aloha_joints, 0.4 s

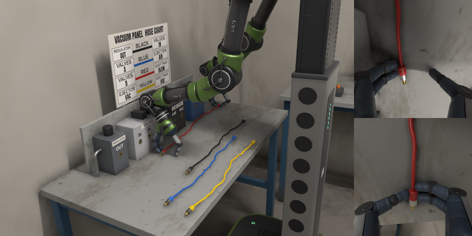R joints 19 22 44 -12 -103 -18, 460 -374 798, 1 0 -100, 100 0 1, 9, tips 0 -13 127, 12 12 130, -12 13 130. L joints 5 4 72 -3 -115 -5, 400 256 814, 2 0 -100, -100 -1 -2, 63, tips 0 41 142, 12 -39 143, -12 -39 142. Torso joints 788. Base. Camera -348 1298 1469, 51 -78 -37, -84 -53 -6
[0.094, 0.067, 1.261, -0.059, -2.000, -0.094, 0.50, 0.000, 0.041, 0.142, 0.012, -0.039, 0.143, -0.012, -0.039, 0.142, 0.330, 0.388, 0.761, -0.213, -1.805, -0.311, 0.07, 0.000, -0.013, 0.127, 0.012, 0.012, 0.130, -0.012, 0.013, 0.130, 0.788, 0.000, 0.000, 0.000]

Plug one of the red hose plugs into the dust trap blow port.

[0.094, 0.080, 1.218, -0.058, -1.971, -0.092, 0.37, 0.000, 0.031, 0.139, 0.012, -0.033, 0.141, -0.012, -0.033, 0.141, 0.330, 0.393, 0.746, -0.211, -1.797, -0.310, 0.00, 0.000, -0.008, 0.125, 0.012, 0.007, 0.128, -0.012, 0.007, 0.127, 0.788, 0.000, 0.000, 0.000]
